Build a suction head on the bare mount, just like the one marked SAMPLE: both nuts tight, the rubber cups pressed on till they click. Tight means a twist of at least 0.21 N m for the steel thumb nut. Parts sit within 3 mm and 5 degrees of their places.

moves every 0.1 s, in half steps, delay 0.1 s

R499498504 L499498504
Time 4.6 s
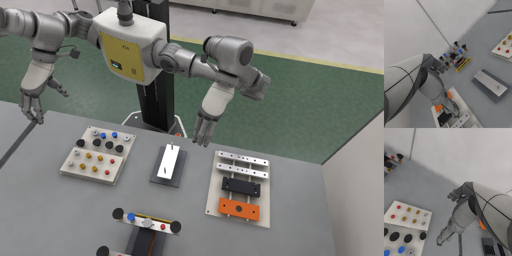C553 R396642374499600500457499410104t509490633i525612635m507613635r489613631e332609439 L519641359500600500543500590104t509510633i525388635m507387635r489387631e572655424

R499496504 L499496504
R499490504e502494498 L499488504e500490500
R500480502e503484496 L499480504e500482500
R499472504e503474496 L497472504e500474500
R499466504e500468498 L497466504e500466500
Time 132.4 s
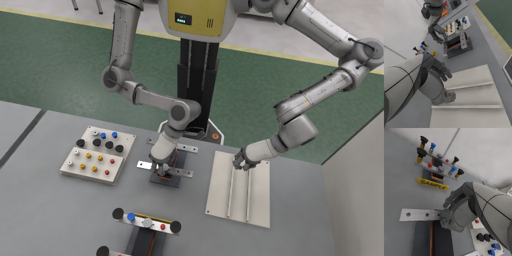C553 R486690348498600500443499418032t515526634i526574636m506573636r489546561e433655424 L561683350500600500598500519040t514477634i526421635m507421635r489457571e646607411

R497498504500392498500m500501500r500499506
R497498504501394496500m500499501e401436498
R498496502501394496500
R498494502501394496500m500499500r500500501
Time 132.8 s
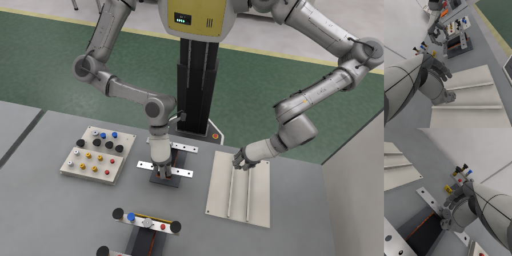C553 R486690348498600500520500402036t514525634i525577636m507578635r489544570e409644425 L560683350500600500598500519040t514477634i526421635m507421635r489457571e646607411

R498496502501396496500
R496496501501404496500
R494494499503412496500
R494494497502416498500
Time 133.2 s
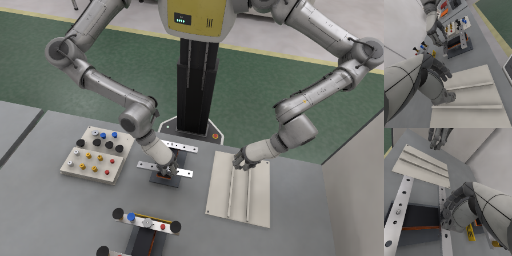C553 R486690348499600499583500445036t514525634i525577636m507577635r489544571e399623417 L561683350500600500598500519040t514477634i526421635m507421635r489457571e646607411

R498494498500416498500
R502494502502410498500
R501494504504400499500
R501494504502394498500
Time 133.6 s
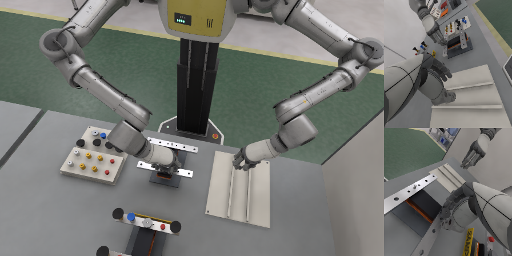C553 R486690348500600498599500516036t514525634i525577636m507577635r489544571e412613404 L561683350500600500598500519040t514477634i526421635m507421635r489457571e646607411

R503496505502394500500
R501496504504418501500
R501494504504460503500
hold
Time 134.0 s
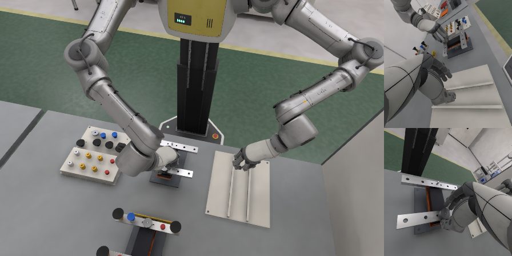C553 R486690348502600500570499571036t514525634i525577636m507577635r489544571e427613398 L561683350500600500598500518040t514477634i526421635m507421635r489457571e646607411

R497496506500498502500
R497498504
hold
Rt500502500i500496500m500497500
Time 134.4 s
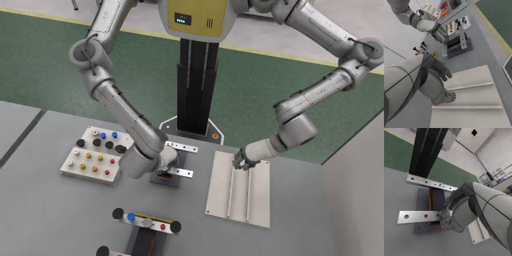C553 R486690348501600500567499574036t514525634i525577636m507577635r489544571e430613398 L560683350500600500598500518040t514477634i526421635m507421635r489457571e646607411

R499500504t501504500i500494500m500495500
R497502504500502500500i500494500m500495500
Rt500503501i500494500m500495500
R497500504t500503501i500494500m500495500
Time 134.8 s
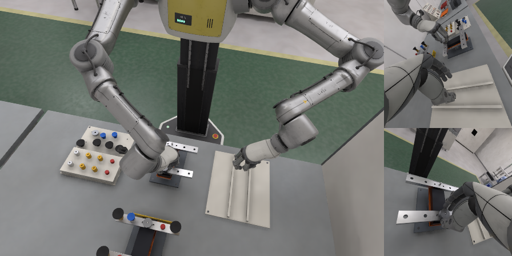C553 R486690348501600500567499574028t515528634i525571636m507573635r489544571e430613398 L561683350500600500598500519040t514477634i526421635m507421635r489457571e646607411

R497500504500502500500t501504500i500496500m500495500
Rt500500499i500499499m500495500
R498500502500504500500i500500499m500495500
R498500502500508500500t501509498i499493498m500497498
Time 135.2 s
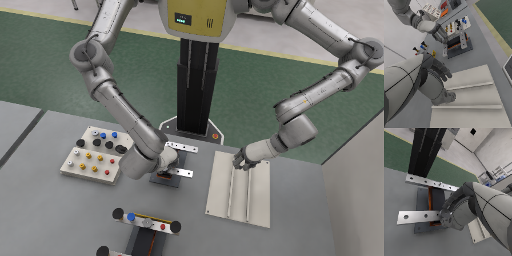C553 R486690348501600501568499573023t515528634i526569636m507567636r489544571e430613398 L561683350500600500598500519040t514477634i526421635m507421635r489457571e646607411

R497498504498514500500t502517496i499490498m500495497r500500497e490498500
R497498504498536500500t502522494i498487497m499493496
R497498504500572500500t502522494m499492496r500500497
R497498504500598500500t502521494r500500497e404502541
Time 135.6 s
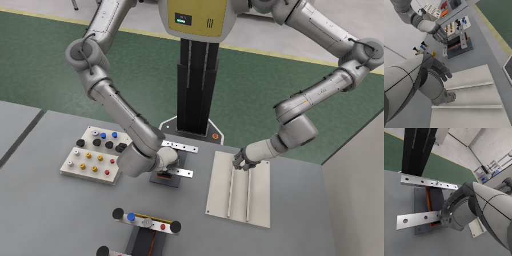C553 R486690348500600500578500562020t515531634i526568636m507566635r489544569e425613399 L561683350500600500598500518040t514477634i526421635m507421635r489457571e646607411

R495498505498606500500t502521494i498487496m500493497r500500497
R495498505498602498500t502521494r500501497
R497500506498592498500t502520494r500501497
R499500508498586498500t502520494r500501497e457530541
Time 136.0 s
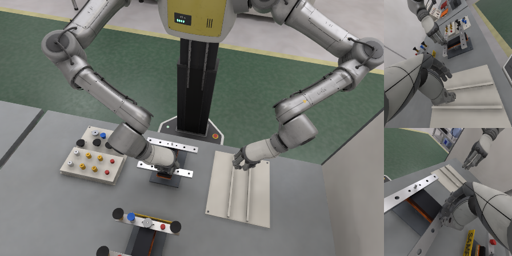C553 R486690347499600500600501492019t515531634i527568636m507566634r489544565e405612408 L561683350500600500598500519040t514477634i526421635m507421635r489457571e646607411

R501500508496586497500t502520494r500501497e471574554
R503500509496590497500t502520494
R503498509496598497500t502520494r500501498
R503500507498604500500t502520494r500501499
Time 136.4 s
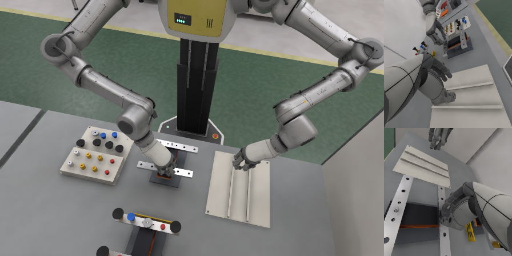C553 R485690347499600500574501432020t515531634i527568636m507566634r489545561e398624418 L560683350500600500598500518040t514477634i526421635m507421635r489457571e646607411

R505500505498606500500t502520494
R505498505498606500500t502520494e585578510
R505498505498606502500t502521493
R506500503500606502500t502521493
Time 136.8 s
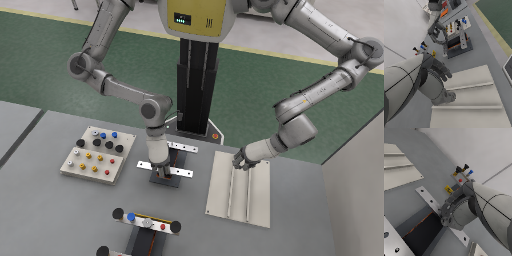C553 R485690348500600500504500400020t515531634i527568636m507566634r489546560e411645425 L560683350500600500598500518040t514477634i526421635m507421635r489457571e646607411

R506498503500606502500t502521493e622538484
R506498503499604504500t502521494
R506498503499574504500t502521494
R506498503500532502500t502521494m500494498
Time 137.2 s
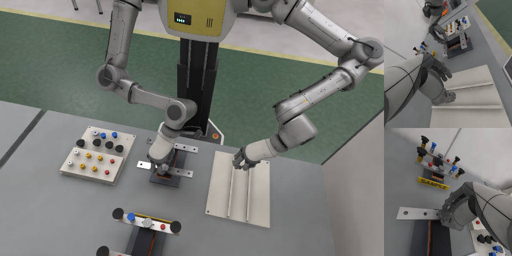C553 R485690348500600500431500427020t515531634i526567636m507566634r489546560e435654423 L560683350500600500598500518040t514477634i526421635m507421635r489457571e646607411

Rt501521494
R504498501t501520494i497486495m500493497
Rt501518495i497487496
Rt500508498i499494498m500497499
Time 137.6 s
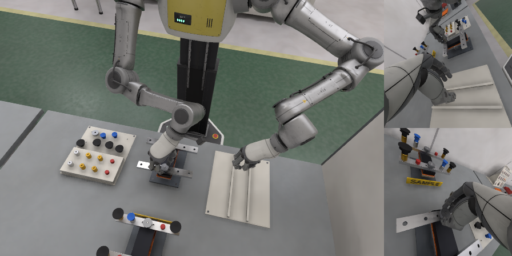C553 R485690348499600500422500438020t515531634i526568636m507566635r489546560e440655423 L560683350500600500598500518040t514477634i526421635m507421635r489457571e646607411

Rt500500499i501500500m500500501
R504498501500498500500t500499500i501501500m500501500
R504496501500496500500
R504496501500492500500t500499500i499501500m500501499
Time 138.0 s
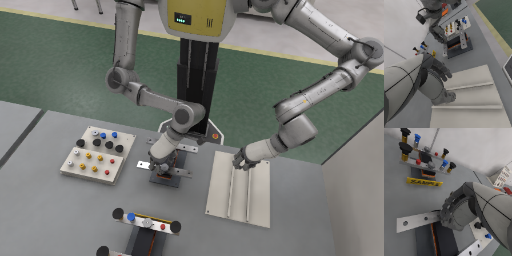C553 R485690348499600500422499437023t515530634i527570636m507568636r489546560e440655423 L561683350500600500598500519040t514477634i526421635m507421635r489457571e646607411

R502496502498486500500t500499500i499501500m500501500
R502494502498456498500t499495500i499506500m500505500r500499502e447488499
R500496502500420498500t499494500i500507499m500508499r500498505
R498498502500400498500t499497500i500505499m500507499r500499506e388464505
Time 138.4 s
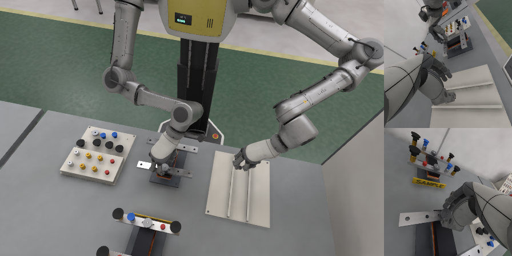C553 R486690348499600500440499420031t515527634i526574636m506573636r489546561e429652423 L561683350500600500598500519040t514477634i526421635m507421635r489457571e646607411

R497498504500394498500m500504500r500499506
R497496504500392498500m500500501r500499506
R497496504500394498500e407432497
R497498504501394496500
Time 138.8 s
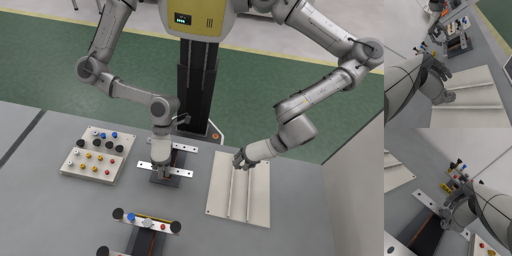C553 R486690348498600499506500400037t514525634i526577635m506578635r489544569e412645424 L560683350500600500598500518040t514477634i526421635m507421635r489457571e646607411

R498496502503394496500i499499500r500500501
R496494501503402496500
R496494501501410496500
R494496499501416496500
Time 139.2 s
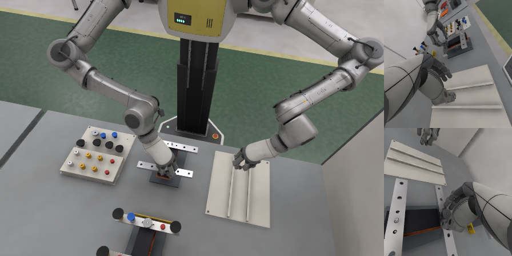C553 R486690348498600499575501433036t514525634i525577635m506577636r489544571e399625418 L561683350500600500598500519040t514477634i526421635m507421635r489457571e646607411

R496494499502418498500
R498492500502420498500
R502494502502412498500
R501494504502402498500
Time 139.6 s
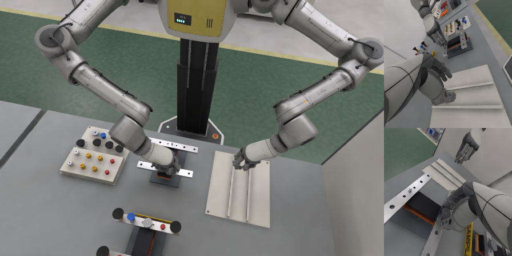C553 R485690348499600499599501490036t514525634i525576635m506577636r489544571e404609408 L561683350500600500598500518040t514477634i526421635m507421635r489457571e646607411

R503494505502396498500
R504496503502394500500
R504496503504420501500
R501496504504464501500
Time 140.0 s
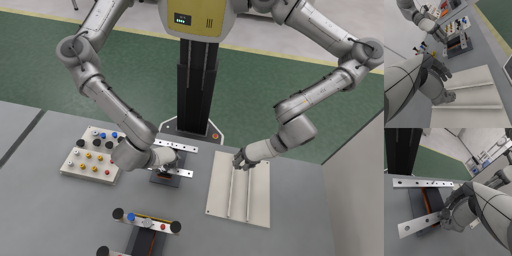C553 R486690348501600498579500561036t514525634i525576635m506577636r489544571e423612399 L560683350500600500598500519040t514477634i526421635m507421635r489457571e646607411

R499496506
hold
hold
hold
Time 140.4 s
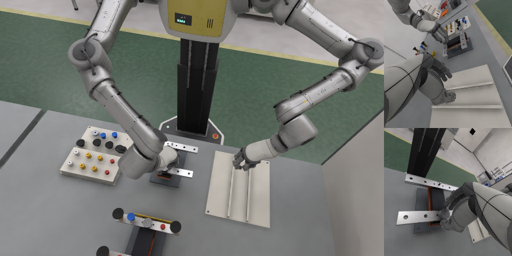C553 R486690348502600500568499573036t514525634i525576635m506577636r489544571e429612398 L560683350500600500598500519040t514477634i526421635m507421635r489457571e646607411

Rt500502500i500498500m500497500
R500500502t501505500i500495500m500494500
R497500504t501505500
R497500504500502500500t501505500i500495500m500494500
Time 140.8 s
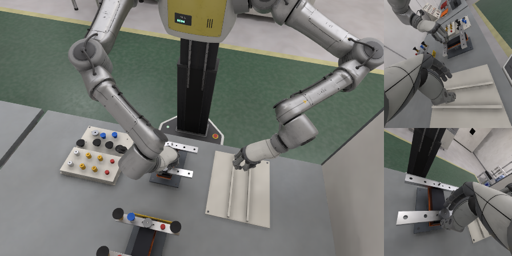C553 R486690348501600500568499573031t515527634i525574635m506574636r489544571e429612397 L561683350500600500598500519040t514477634i526421635m507421635r489457571e646607411

R497500504t500499500i500495500m500494500e509496497
R497500504500502500500t500499500i500495500m500494500
R499498504i500499500m500494500
R497498506500506500500t500504499i500497499m500498499
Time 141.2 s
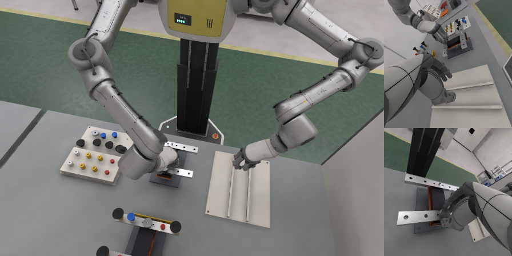C553 R486690348501600501569499572024t515528634i525569636m506567636r489544571e429612397 L561683350500600500598500518040t514477634i526421635m507421635r489457571e646607411

R497498504498512500500t501512497i499494498m500496497r500500498
R497498504498522500500t502519495i499491497m500493496r500500497
R495498503500554500500t501517496i499492498r500500497
R495498503500586500500t501515496i499493498m500494497r500500497e415498532
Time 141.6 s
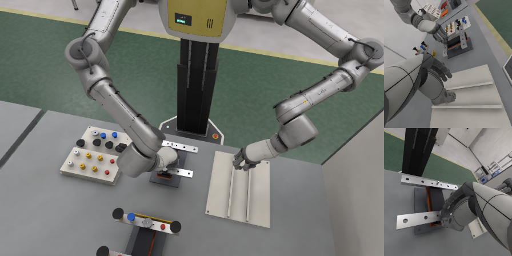C553 R486691348501600500576500565021t515530634i525568635m507566635r489544569e426612398 L561683350500600500598500519040t514477634i526421635m507421635r489457571e646607411

R495498503498602500500t501516495i499492497m500493497r500500497
R495498505498604500500t501518495i498490497m499492497r500500497
R497498506498596498500t501519495r500501497
R499500506499586496500t501518495r500501497e449516538
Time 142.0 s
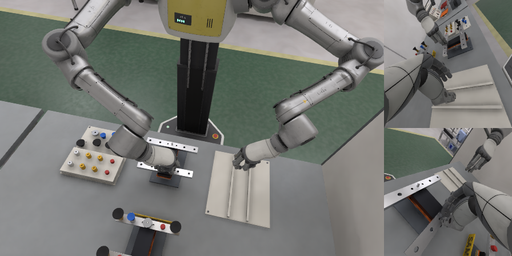C553 R486691347499600500600501500020t515531634i526568635m507566635r489544566e407610406 L561683350500600500598500519040t514477634i526421635m507421635r489457571e646607411

R501500508498582498500t501518495r500501497e463562549
R501500508498586498500t501518494r500501497e481594556
R503500507498592498500t501518494
R503498507496598499500t501518494r500501499
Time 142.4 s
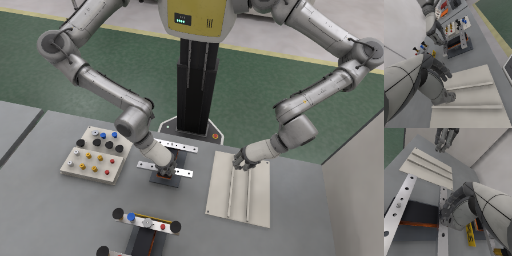C553 R485691347499600501574501433020t515531634i525568635m506566635r489545561e399625418 L560683350500600500598500518040t514477634i526421635m507421635r489457571e646607411

R503498507496604499500t501519495r500501499
R505498507498606500500t501518495
R505498505498606502500t501518494e591572503
R505498505500606502500t500518494
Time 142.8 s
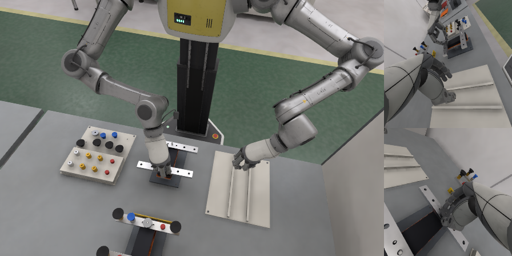C553 R485690348500600500515500401020t515531634i525568636m506566635r489546560e408642424 L560683350500600500598500518040t514477634i526421635m507421635r489457571e646607411

R505498505500604502500t500518494e609536480
R506498503500604502500t500518494
R506498503499596504500t500518495e615518481
R506498503499558504500t500519495
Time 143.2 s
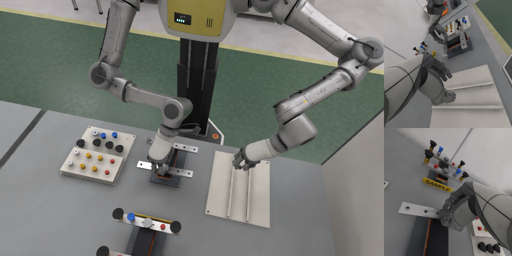C553 R485691348501600500440500420020t515531634i525568635m506565635r489546560e429651422 L560683350500600500598500518040t514477634i526421635m507421635r489457571e646607411

Rt500518495
Rt500518494i499489496
R504498501500500500500t500518494
Rt500512497i499492498m501494498
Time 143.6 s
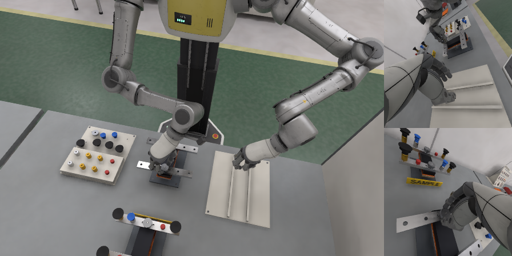C553 R485691348499600500422499438020t515531634i525569636m506566635r489546560e438652421 L560683350500600500598500518040t514477634i526421635m507421635r489457571e646607411

Rt500504499i499498499m500498499
R504498501500498500500t500499500i499500500m499500500
R504496501i500501500m499500500
R504496501500496500500t500499500m500501500
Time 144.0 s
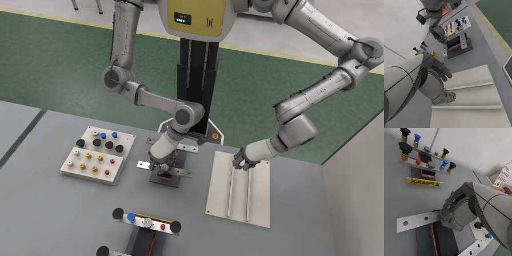C553 R485691348499600500422499438022t515530634i525570635m505567636r489546560e438652421 L561683350500600500598500518040t514477634i526421635m507421635r489457571e646607411

R502494500500488500500t500499500i500501500
R502494502500474498500t499497500i500503500m501502499
R500496502500442498500t499494500i500507500m501508499r500499504
R498498502500412500500i500505500m501509499r500497507e400470505
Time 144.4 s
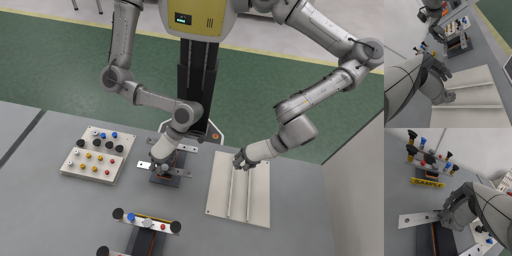C553 R486690348499600500429499430026t515529634i525572636m505570636r489546560e435652421 L561683350500600500598500519040t514477634i526421635m507421635r489457571e646607411

R497498504500398498500t500498500m501507499r500497507
R497498504500394498500m501501500r500499506e391448506
R497498504500394498500r500500504
R497496504501396496500r500500503e416426494
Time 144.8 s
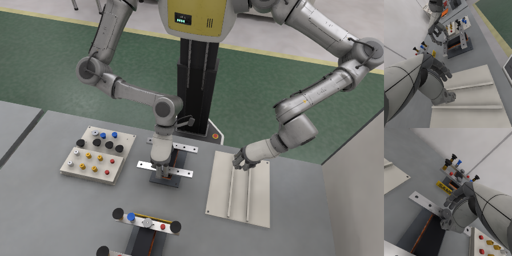C553 R486690348497600500503500400037t514525634i525577636m507578635r489543569e409640422 L560683350500600500598500519040t514477634i526421635m507421635r489457571e646607411

R497496504501396496500m500499500
R498496502501396496500r500500501
R496496501501406496500
R496494501503416496500
